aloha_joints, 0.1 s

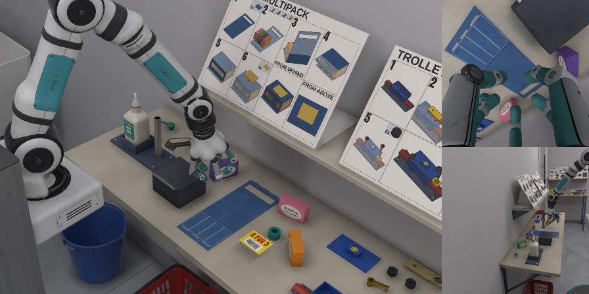R joints 25 15 129 8 23 -20, 485 -179 155, 24 -5 -97, 95 -19 24, 50, tips 0 -33 146, 31 -10 147, 20 27 146, -19 27 147, -31 -10 146. Torso joints 784. Base. Camera -532 -1069 1238, 61 52 -59, 67 -74 4
[0.429, 0.264, 2.244, 0.136, 0.395, -0.346, 0.32, 0.000, -0.033, 0.146, 0.031, -0.010, 0.147, 0.020, 0.027, 0.146, -0.019, 0.027, 0.147, -0.031, -0.010, 0.146, 0.784, 0.000, 0.000, 0.000]

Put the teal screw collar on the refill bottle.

[0.507, 0.345, 2.194, 0.203, 0.347, -0.468, 0.32, 0.000, -0.032, 0.146, 0.031, -0.010, 0.147, 0.020, 0.027, 0.146, -0.019, 0.027, 0.147, -0.031, -0.010, 0.146, 0.784, 0.000, 0.000, 0.000]
